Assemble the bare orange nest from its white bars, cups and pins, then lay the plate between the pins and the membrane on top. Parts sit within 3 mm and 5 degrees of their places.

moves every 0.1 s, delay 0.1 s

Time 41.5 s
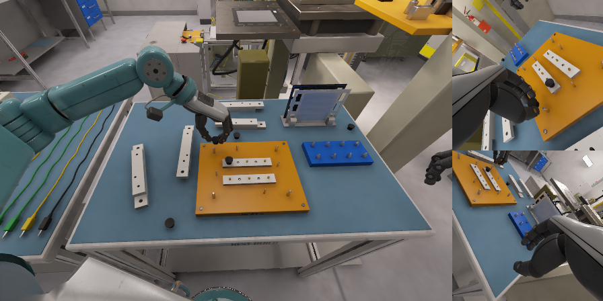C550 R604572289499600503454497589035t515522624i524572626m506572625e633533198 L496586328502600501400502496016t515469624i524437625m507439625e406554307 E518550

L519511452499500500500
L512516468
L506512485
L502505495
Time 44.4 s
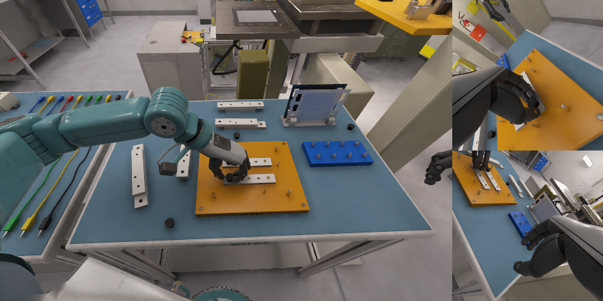C550 R604572289499600503454497589035t515522624i524572626m506572625e633533198 L503594311502600503400503496024t515473624i524433625m507434626e407559306 E518550

L503481516500504500500i500498500
L506476534499506500500t500501500
L508483553499508500500
L509494566499510500500
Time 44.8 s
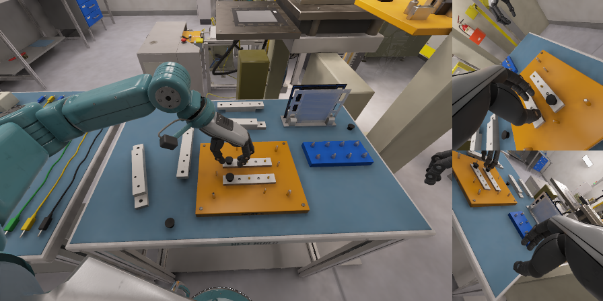C550 R604572289499600503454497589035t515522624i524572626m506572625e633533198 L505587324503600501400502504029t515475624i524431625m507431626e413555310 E518550

L508504569499510499500
L508511566499510499500
L506518552500508500500
L505523536501506500500
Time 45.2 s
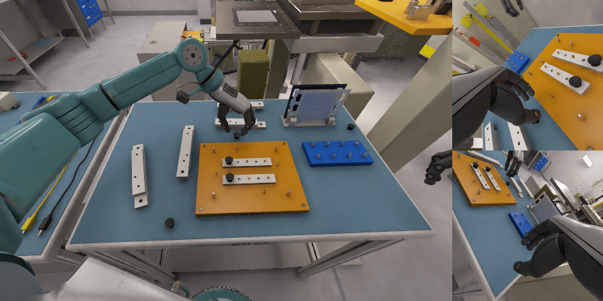C550 R604572289499600503454497589035t515522624i524572626m506572625e633533198 L508590351504600498402504519029t515475624i524431625m507431626e429555315 E518550

L502519519501504500500
hold
hold
hold
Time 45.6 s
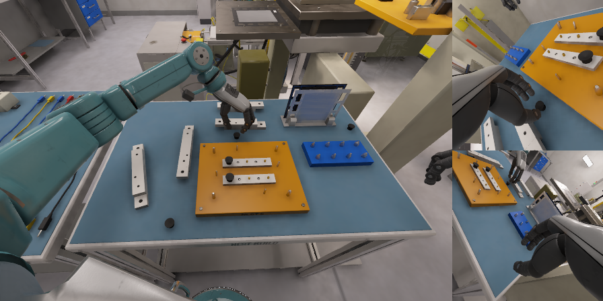C550 R604572289499600503454497589035t515522624i524572626m506572625e633533198 L509595355504600499403504522029t515475624i524431625m507431626e434556316 E518550

L501509499501499501500
L502516499e499504499
L502516498
L501512499
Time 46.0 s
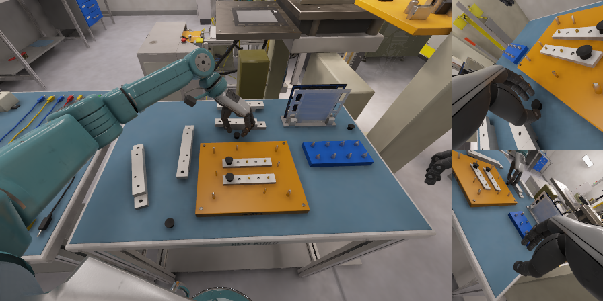C550 R604572289499600503454497589035t515522624i524572626m506572625e633533198 L509599355503600499402503522029t515475624i524431625m507431626e434557316 E518550

L500507499
hold
hold
Lt500497500i500503500m500503500
Lt500495500i500505500m500506500
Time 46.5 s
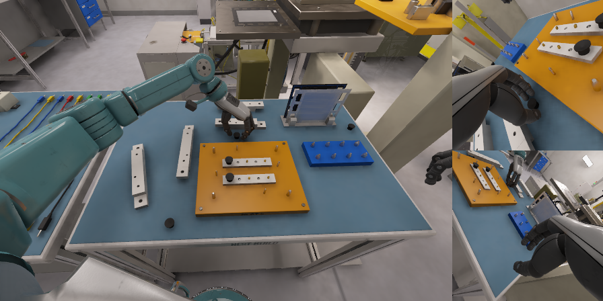C550 R604572289499600503454497589035t515522624i524572626m506572625e633533198 L510601355503600500402503522029t515475624i524431625m507431626e434558315 E518550

Lt500495500i500505500
Lt500495500i500506500m500506500
Lt500496500i500506500m500506500
Lt500501500i500506500m500501500
